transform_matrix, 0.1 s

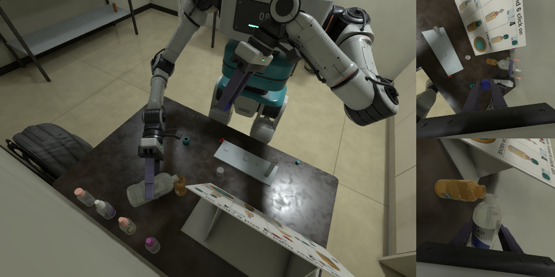R 667 -140 98, 83 44 -34, 33 11 94, 62. L 412 -23 310, 37 -28 -89, 85 -29 45, 26. Base. Camera 828 73 695, -58 -19 -79, -38 92 6
right matrix: -0.452 0.326 0.830 0.667 0.891 0.111 0.441 -0.140 0.051 0.939 -0.341 0.098; gripper: 0.062
left matrix: 0.377 0.848 0.373 0.412 0.917 -0.285 -0.279 -0.023 -0.130 0.447 -0.885 0.310; gripper: 0.026
base: 0.000 0.000 0.000

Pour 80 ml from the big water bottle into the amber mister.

right matrix: -0.452 0.325 0.831 0.667 0.891 0.111 0.441 -0.140 0.051 0.939 -0.340 0.099; gripper: 0.057
left gripper: 0.021
